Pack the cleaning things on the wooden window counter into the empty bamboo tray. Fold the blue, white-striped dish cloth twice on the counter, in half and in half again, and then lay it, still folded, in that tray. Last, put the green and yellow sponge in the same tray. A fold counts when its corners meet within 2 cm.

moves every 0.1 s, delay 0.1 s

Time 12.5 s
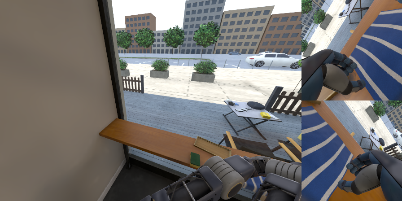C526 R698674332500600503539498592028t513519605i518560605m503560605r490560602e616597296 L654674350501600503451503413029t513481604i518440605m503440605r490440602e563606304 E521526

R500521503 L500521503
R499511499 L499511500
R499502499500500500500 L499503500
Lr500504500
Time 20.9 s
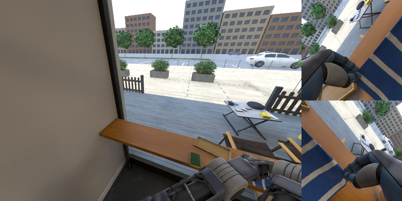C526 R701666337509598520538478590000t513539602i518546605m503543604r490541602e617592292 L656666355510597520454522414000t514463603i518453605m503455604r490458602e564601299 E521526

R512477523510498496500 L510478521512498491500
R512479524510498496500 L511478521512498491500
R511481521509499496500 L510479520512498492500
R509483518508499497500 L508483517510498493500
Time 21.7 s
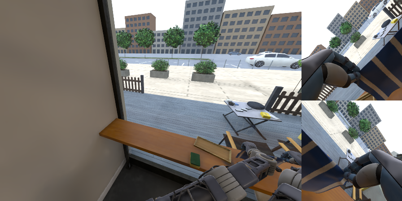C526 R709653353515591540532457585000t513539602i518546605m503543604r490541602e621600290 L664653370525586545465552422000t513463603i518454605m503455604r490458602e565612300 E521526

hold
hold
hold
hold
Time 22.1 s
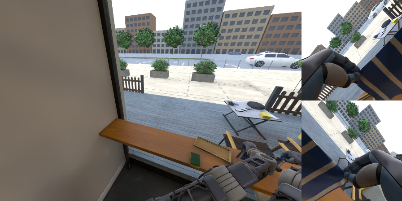C526 R709653353516590540532457584000t513539602i518546605m503543604r490541602e621600290 L664653370525586545465552422000t513463603i518454605m503455604r490458602e565612300 E521526

hold
hold
hold
hold
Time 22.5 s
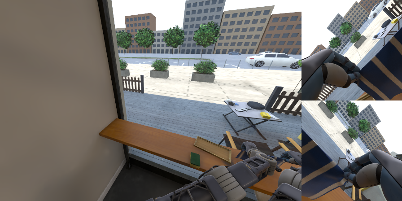C526 R709653353516590540532457584000t513539602i518546605m503543604r490541602e621600290 L664653370525586545464552422000t513463603i518454605m503455604r490458602e565612300 E521526

hold
R495506487e498494501 L495506488497500505500
R490514476 L491513477495500509500
R489518473 L490518474496500508500
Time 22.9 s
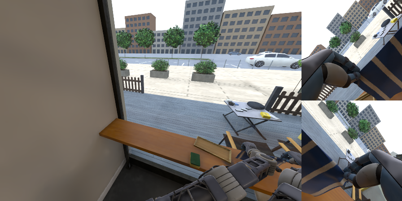C526 R708655349516590540532457584000t513539602i518546605m503543604r490541602e620597289 L663655366521588543462547421000t513463603i518454605m503455604r490458602e566609298 E521526

R490521476 L489522476e501486489
R490524477 L489524477e503489487
R490524478 L490524477500500501500
R491524478 L490524478
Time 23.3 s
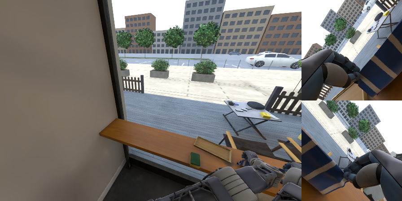C526 R704665339516590540532457584000t513539602i518546605m503543604r490541602e621595287 L659665356516590541460544420000t513463603i518454605m503455604r490458602e567604292 E521526

R491524478 L490525478499500500500e501498494
R491523478497500502500 L491523479496500501500e499498503
R491521480493500503500 L491521480493500502500
R493517483491500503500 L492517483492500503500
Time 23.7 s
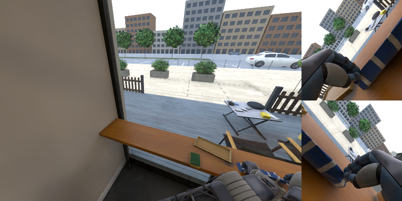C526 R700676330514592537533460586000t513539602i518546605m503543604r490541602e622596285 L655676347515592537459540418000t513463603i518454605m503455604r490458602e567603291 E521526

R494512487492500503500 L494512486492500504500
R496506492495500502500 L496506493494500503500
hold
hold
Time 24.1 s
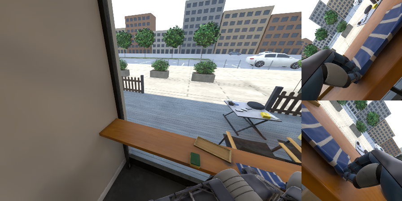C526 R698681325511595529534470589000t513539602i518546605m503543604r490541602e622597286 L653681342511595528458530415000t513463603i518454605m503455604r490458602e566603292 E521526

hold
R499499500
hold
hold
L498499500
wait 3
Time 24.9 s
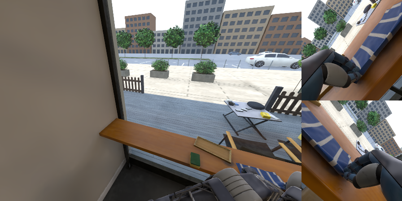C526 R698681325511595528534470589000t513539602i518546605m503543604r490541602e622597286 L653681342511595528458530415000t513463603i518454605m503455604r490458602e566603292 E521526

Rt501504499i499495498m500501500r500502500 Lt501494498i499506498m500501500r500499500
Rt500494501i500503499m500508501r499509501 Lt500503500i499498499m500495501r500493500
Rt500482503i500512500m500512501r500517500 Lt500514502i499490500m500488501r500484500
Rt500479503m500515501 Lt500518502i500487500m500486501
Ri500513501m500511501r501508499 Lr500492500
Rt500492500r500507500 Lm500496500r500494500
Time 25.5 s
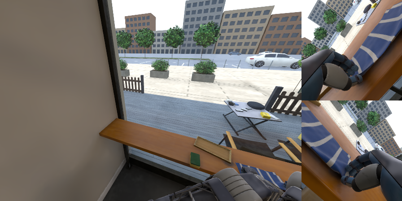C526 R698681325511595528534470589022t513522604i518556605m503557605r490556602e622597286 L653681342511595528458530415021t513476604i518443605m503443605r490444602e566603292 E521526

Ri500504500r500505500
hold
hold
hold
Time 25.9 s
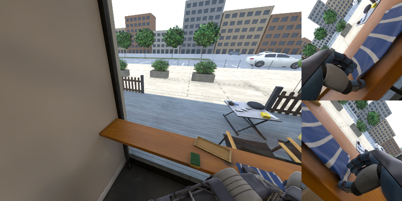C526 R698681325511595528534470589032t513517604i518562605m503561605r490562602e622597286 L653681342511595528458530415028t513481605i518440605m503441605r490440602e566603292 E521526

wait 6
R499492499 L498490498
R499482499 L497476496
R498474500 L492467496499501500500e490469505
R498472500 L485468498498505501500e485461510
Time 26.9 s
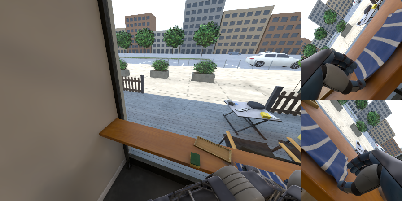C526 R698677325511595528534470589032t513517604i518562605m503561605r490562602e621595286 L653675341511595528457530415028t513481605i518440605m503441605r490440602e565599292 E521526

R497477502499504501500 L477472502496509503500
R493486505499511502500 L471476504494513504500
R489492509499515503500e482481517 L465477507493515504500
R488494510499517503500 L461477508493515504500
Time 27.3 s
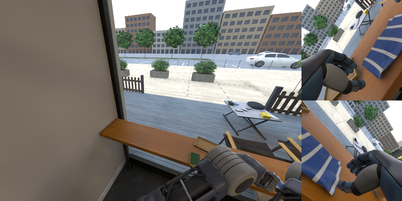C526 R697669327512596527544471585032t513517604i518562605m503561605r490562602e617587287 L642664342510597520444522420028t513481605i518440605m503441605r490440602e557580297 E521526

R488494510498518503500 L457477508493515505500
R488494509498518503500 L453478508493515505500
R488494510498517503500 L451479508493512504500
R489494510499517503500 L450482508495507503500
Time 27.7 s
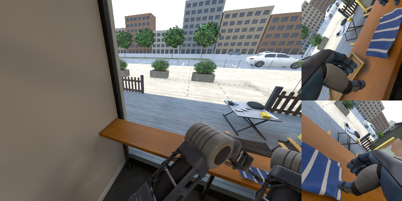C526 R692667331513597521566476571032t513517604i518562605m503561605r490562602e608579295 L624655346507599508426511433028t513481605i518440605m503441605r490440602e541563305 E521526

R489494510499517503500 L449486508497502503500
R488494509498517503500 L448488507498499502500
R488494509498517503500 L448489507498497501500e472478490
R489494509498517503500 L448490508499497501500e474480488
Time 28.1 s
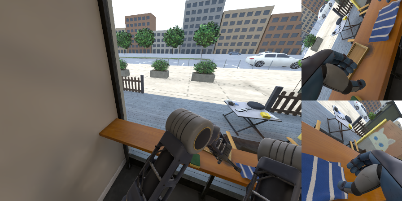C526 R687665335513598515583481553032t513517604i518562605m503561605r490562602e600574300 L602649349504600503424505435028t513481605i518440605m503441605r490440602e525551307 E521526

R489494509498517503500 L448490507499498502500e473482490
R489494510499517503500 L448490507499498502500
R489495510499518503500 L448491507499497501500e475485487
R489494510498518503500 L448491506499497501500e480486482
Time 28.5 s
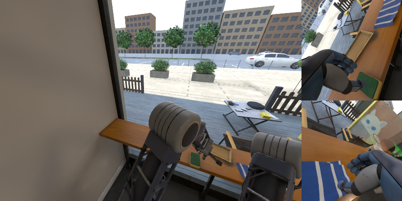C526 R682663340511599510595486526032t513517604i518562605m503561605r490562602e594569302 L578644353502600502427503432028t513481605i518440605m503441605r490440602e511540300 E521526

R489494509498517503500 L448492504499498502500e479487484
R489494509499517503500 L448492503499500502500
R489494510499517503500 L446494502499503501500
R489494510498517503500 L447495500499506500500
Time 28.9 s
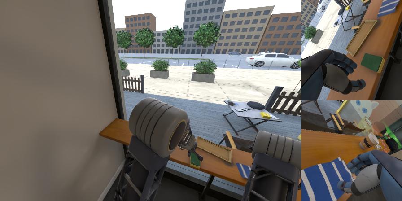C526 R678661344509600505600491501032t513517604i518562605m503561605r490562602e593569302 L555640355500600500427501432028t513481605i518440605m503441605r490440602e500535294 E521526

R489494509498517503500e495507511 L447495499500508500500
R489495509499517503500 L447496497500509501500
R489495510499517503500 L447496496500509501500
R490494509498517503500 L448497495500509500500
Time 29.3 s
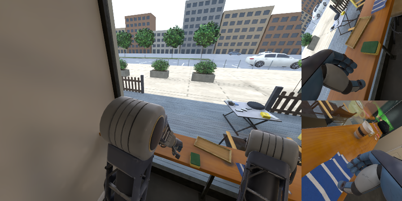C526 R673659348505600501597496476032t513517604i518562605m503561605r490562602e592572307 L532638354500600500419500442028t513481605i518440605m503441605r490440602e489533289 E521526

R492495507498513503500 L448497494500510500500
R496498503 L447497494500511500500
R499499500500502500500 L459497495499508501500
R499499499 L480498498
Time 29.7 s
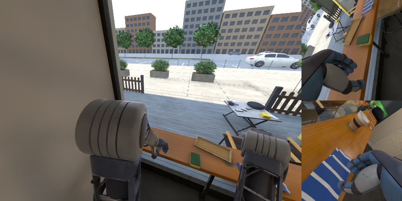C526 R671658351502600499593498464032t513517604i518562605m503561605r490562602e592574309 L512637352500600500411500453028t513481605i518440605m503441605r490440602e483532287 E521526

L495499499500501500500
hold
hold
hold
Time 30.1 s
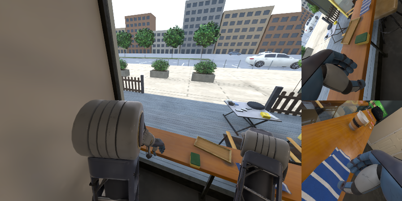C526 R671658351502600499593497464032t513517604i518562605m503561605r490562602e592574309 L511637352500600500411500454028t513481605i518440605m503441605r490440602e483532287 E521526

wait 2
L501500499
R500499498
hold
R500499499 L500499499
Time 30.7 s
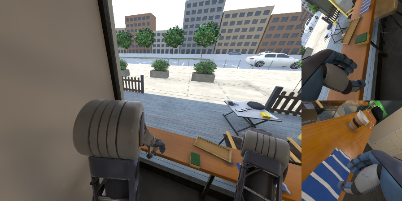C526 R671658350502600499593497464032t513517604i518562605m503561605r490562602e592574309 L511637352500600500411500454028t513481605i518440605m503441605r490440602e483532287 E521526

hold
R502500499
R516506495500499499500
R530513491499499497500
R537516489499499497500
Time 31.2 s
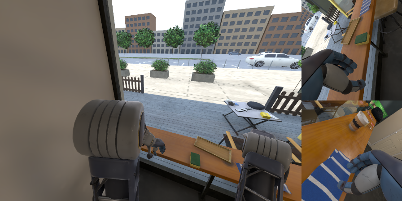C526 R678661349504600498594495465032t513517604i518562605m503561605r490562602e596579308 L511637352500600500411500454028t513481605i518440605m503441605r490440602e483532287 E521526

R538516489499499497500
R538515489499499496500e520531499
R537516490499499496500e519534499
R537516490500499497500e521537495
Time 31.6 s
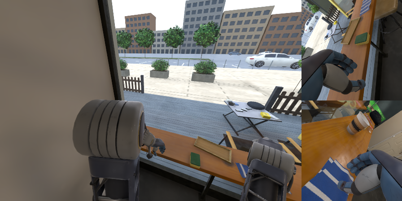C526 R695668344509600496594491466032t513517604i518562605m503561605r490562602e605592308 L511637352500600500411500454028t513481605i518440605m503441605r490440602e483532287 E521526

R537517489500499497500
R532520491499499497500
R524524493499499497500
R513522496
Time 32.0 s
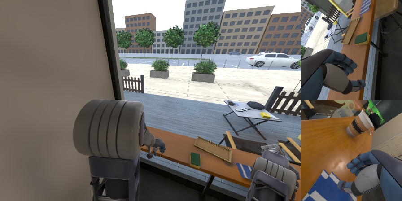C526 R708676341512599495594487467032t513517604i518562605m503561605r490562602e612606305 L511637352500600500411500454028t513481605i518440605m503441605r490440602e483532287 E521526

R504517498
R500508499
hold
hold
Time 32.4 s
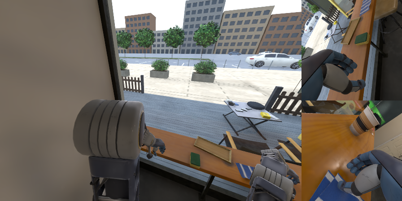C526 R710682340513599495594486468032t513517604i518562605m503561605r490562602e615616304 L511637352500600500411500454028t513481605i518440605m503441605r490440602e483532287 E521526

hold
R499501499
R499501500
R499501501
R499501504t500499501
R498501506
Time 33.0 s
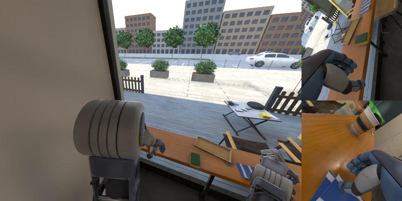C526 R710682341513599495594486468031t512518604i518562605m503561605r490562602e615617304 L511637352500600500411500454028t513481605i518440605m503441605r490440602e483532287 E521526

R498501508
R498501509t502498501
R498501507
Rt502497500
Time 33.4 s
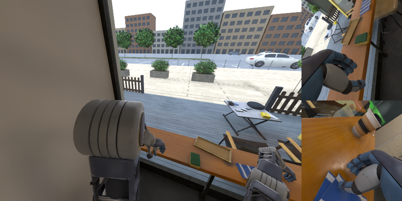C526 R710682345513599495594486468030t511518605i518562605m503561605r490562602e614627304 L511638352500600500411500454028t513481605i518440605m503441605r490440602e483532287 E521526

Rt502497500
Rt503497500
hold
R499501500500499500500t502497500
R499498500500496500500
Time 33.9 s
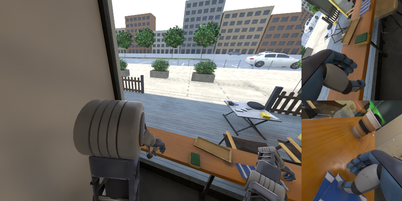C526 R710682345513599495594486468031t513518604i518562605m503561605r490562602e614628304 L511637352500600500411500454028t513481605i518440605m503441605r490440602e483532287 E521526

R499494500500492500500
R501492499500487500500
R505493499501483499500t499501500
R508497499501481499500
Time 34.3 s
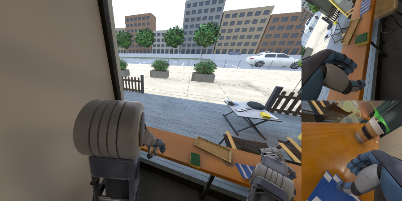C526 R711680345514599498598486486033t514515604i518562605m503561605r490562602e615612303 L511637352500600500411500454028t513481605i518440605m503441605r490440602e483532287 E521526

R508501500500481500500
R506504500500484500500
R502505500500488500500
R500504500500492500500
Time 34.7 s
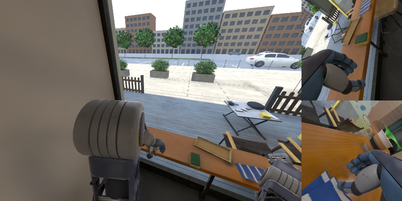C526 R713682346514599501599486509032t513517604i518562605m503561605r490562602e618611298 L511637352500600500411500454028t513481605i518440605m503441605r490440602e483532287 E521526

R499502500
R499502499
hold
hold
R500502500
